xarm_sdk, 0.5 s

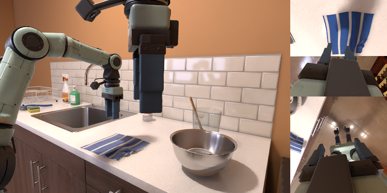R 296 25 273, 0 0 -100, 0 -100 0, 94. L 221 506 122, -1 -1 -100, 56 -83 1, 42. Camera 258 -250 317, 14 98 -15, 99 -14 1
right.set_servo_cartesian([296.2, 24.8, 272.9, 180.0, -0.1, 0.0])
right.set_gripper_position(850)
left.set_servo_cartesian([221.4, 505.8, 121.5, 179.6, 0.7, 33.9])
left.set_gripper_position(382)

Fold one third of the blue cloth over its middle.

right.set_servo_cartesian([296.5, 24.3, 272.8, 180.0, 0.0, 0.0])
left.set_servo_cartesian([232.7, 592.9, 41.2, 179.9, 0.2, 18.0])
left.set_gripper_position(292)
